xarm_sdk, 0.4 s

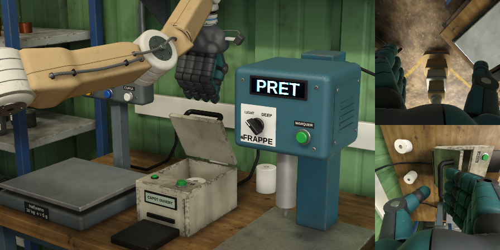R 521 -713 1196, 6 -3 -100, -68 73 -6, 30, tips 0 -30 181, 43 26 183, 14 26 183, -14 26 183, -43 26 183. L 661 -26 1231, 0 1 -100, 0 -100 -1, 156, tips 0 97 180, 43 -93 183, 14 -93 183, -14 -93 183, -43 -93 183. Camera -1014 -406 1504, 96 -15 -25, -16 -99 -2
right.set_servo_cartesian([520.5, -712.5, 1196.3, -176.5, 1.6, -137.2])
right.set_gripper_position(163)
right.move_thumb(0.0, -29.7, 180.6)
right.move_index(42.7, 26.0, 183.4)
right.move_middle(14.2, 26.0, 183.4)
right.move_ring(-14.2, 26.0, 183.4)
right.move_little(-42.7, 26.0, 183.4)
left.set_servo_cartesian([661.0, -25.7, 1230.7, -179.7, 0.2, 0.1])
left.set_gripper_position(850)
left.move_thumb(0.0, 96.6, 180.2)
left.move_index(42.7, -93.4, 183.4)
left.move_middle(14.2, -93.4, 183.4)
left.move_ring(-14.2, -93.4, 183.4)
left.move_little(-42.7, -93.4, 183.4)

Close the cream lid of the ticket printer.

right.set_servo_cartesian([521.6, -707.7, 1188.9, -178.1, 0.5, -134.9])
right.set_gripper_position(162)
right.move_thumb(0.0, -29.6, 180.5)
right.move_index(42.7, 25.6, 183.4)
right.move_middle(14.2, 25.6, 183.4)
right.move_ring(-14.2, 25.6, 183.4)
right.move_little(-42.7, 25.6, 183.4)
left.set_servo_cartesian([661.2, -25.7, 1230.6, -179.7, 0.2, 0.0])
